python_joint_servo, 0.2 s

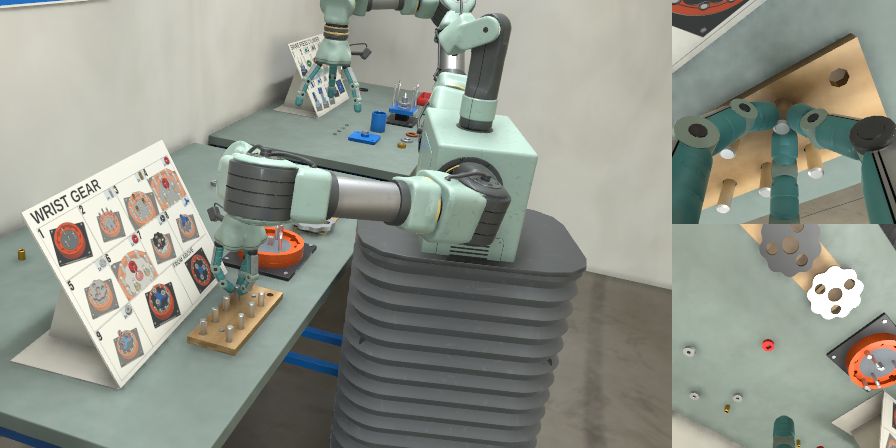R joints 8 133 2 112 -78 101 77, 311 -419 295, 0 0 -100, 0 100 0, 142, tips 0 -82 147, 71 41 147, -71 41 147. L joints 101 31 -106 115 -113 91 -49, 432 113 43, 0 0 -100, -26 -97 0, 7, tips 0 11 146, 11 -6 147, -9 -5 146. Torso joints 315. Base. Camera 262 1250 676, 0 -92 -39, -99 -4 11
right.servo_j([0.138, 2.317, 0.042, 1.963, -1.357, 1.768, 1.337])
right.gripper.move(0.142)
right.move_thumb(0.000, -0.082, 0.147)
right.move_index(0.071, 0.041, 0.147)
right.move_middle(-0.071, 0.041, 0.147)
left.servo_j([1.765, 0.537, -1.858, 2.015, -1.970, 1.586, -0.859])
left.gripper.move(0.007)
left.move_thumb(0.000, 0.011, 0.146)
left.move_index(0.011, -0.006, 0.147)
left.move_middle(-0.009, -0.005, 0.146)
torso.move(0.315)
base.move(0.000, 0.000, 0.000)

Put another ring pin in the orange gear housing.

right.servo_j([0.139, 2.317, 0.041, 1.963, -1.357, 1.768, 1.336])
left.servo_j([1.800, 0.530, -1.838, 2.017, -1.938, 1.612, -0.867])
left.gripper.move(0.000)
left.move_thumb(0.000, 0.001, 0.141)
left.move_index(-0.002, 0.001, 0.139)
left.move_middle(0.003, 0.002, 0.139)
